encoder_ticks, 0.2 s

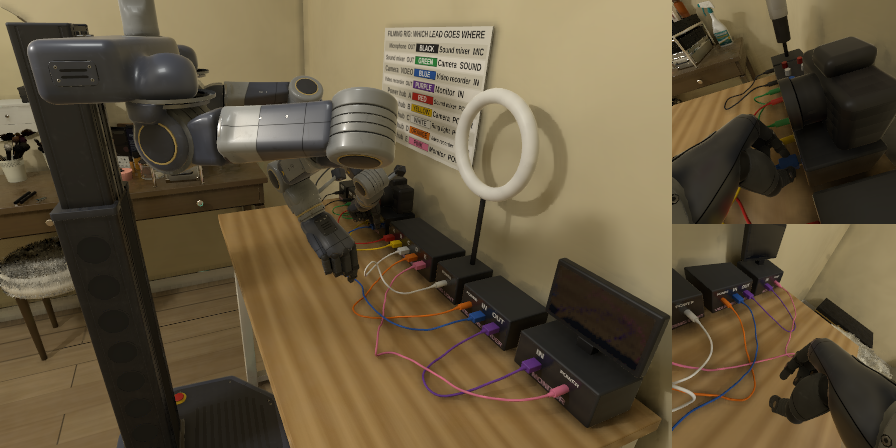R joints 32 94 -123 126 -124 97 -5, 363 -208 112, 19 7 -98, 34 -94 0, 14, tips 15 27 125, 15 67 125, 7 44 74, -10 40 66, -21 39 59. L joints -3 85 -126 59 -104 89 -3, 565 119 51, 38 8 -92, 19 -98 -1, 4, tips 15 -34 124, 16 -61 125, 6 -45 63, -10 -43 56, -22 -42 51. Torso joints 578. Base. Camera 131 -900 567, 27 87 -43, 96 -29 0
2411,3114,653,3487,632,3151,1993,14,15,27,125,15,67,125,7,44,74,-10,40,66,-21,39,59,2016,3018,612,2721,863,3061,2010,4,15,-34,124,16,-61,125,6,-45,63,-10,-43,56,-22,-42,51,578,0,0,2048

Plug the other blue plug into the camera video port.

2411,3114,653,3485,632,3150,1992,14,15,27,125,15,67,126,7,44,74,-10,40,65,-21,40,59,2013,3013,613,2702,864,3060,1999,0,21,-62,112,21,-30,110,6,-45,63,-11,-42,56,-21,-42,51,578,0,0,2048
